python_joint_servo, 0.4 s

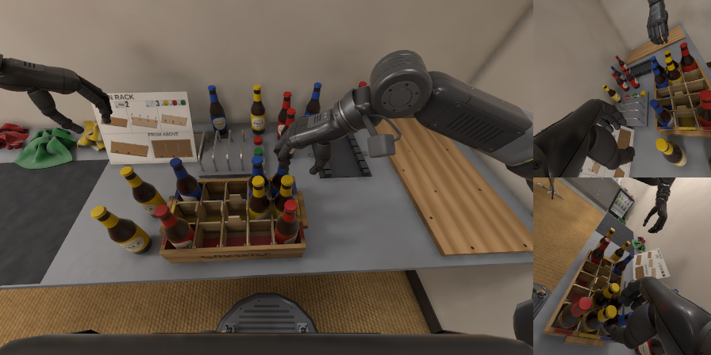R joints 83 48 -69 121 95 -67 -5, 365 -70 1085, 3 2 -100, 22 97 3, 43, tips 15 18 124, 22 76 126, 4 76 125, -13 76 122, -28 77 109. L joints 92 77 -72 91 118 -77 -40, 442 381 1144, 5 -7 -100, -57 82 -9, 40, tips 15 -19 125, 21 -74 125, 4 -74 126, -13 -75 122, -28 -76 110. Torso joints 342. Base. Head 0 52. Camera 72 1 1427, 61 0 -79, 0 -100 0
right.servo_j([1.443, 0.838, -1.212, 2.120, 1.654, -1.162, -0.085])
right.gripper.move(0.043)
right.move_thumb(0.015, 0.018, 0.124)
right.move_index(0.022, 0.076, 0.126)
right.move_middle(0.004, 0.076, 0.125)
right.move_ring(-0.013, 0.076, 0.122)
right.move_little(-0.028, 0.077, 0.109)
left.servo_j([1.600, 1.350, -1.253, 1.595, 2.054, -1.337, -0.691])
left.gripper.move(0.040)
left.move_thumb(0.015, -0.019, 0.125)
left.move_index(0.021, -0.074, 0.125)
left.move_middle(0.004, -0.074, 0.126)
left.move_ring(-0.013, -0.075, 0.122)
left.move_little(-0.028, -0.076, 0.110)
torso.move(0.342)
base.move(0.000, 0.000, 0.000)
head.move(0.001, 0.900)

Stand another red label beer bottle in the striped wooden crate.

right.servo_j([1.508, 0.795, -1.266, 1.949, 1.552, -1.174, 0.088])
right.move_middle(0.004, 0.075, 0.125)
left.servo_j([1.606, 1.348, -1.250, 1.593, 2.054, -1.344, -0.688])
left.move_thumb(0.015, -0.020, 0.125)
torso.move(0.339)
head.move(-0.002, 0.900)
